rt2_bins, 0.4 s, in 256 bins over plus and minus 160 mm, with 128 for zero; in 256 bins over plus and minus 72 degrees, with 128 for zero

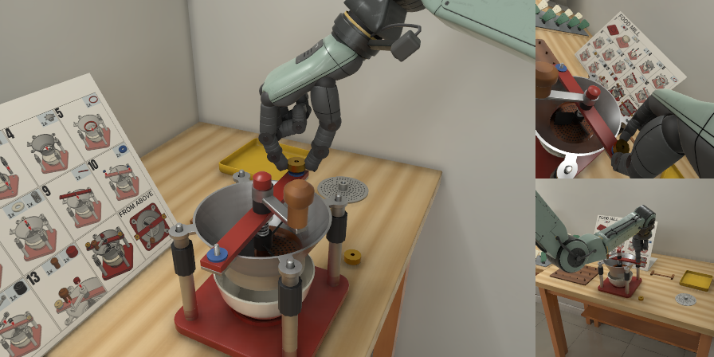R 703 -27 187, 0 0 -100, 85 53 0, 9, tips 20 36 148, 21 75 149, 9 54 76, -13 52 67. Base. Camera 387 444 482, 53 -68 -50, -80 -61 -2

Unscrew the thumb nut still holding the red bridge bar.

0 128 128 128 128 128 183 255 128 128 128 128 128 128 128 128 128 128 128 128 128 128 128
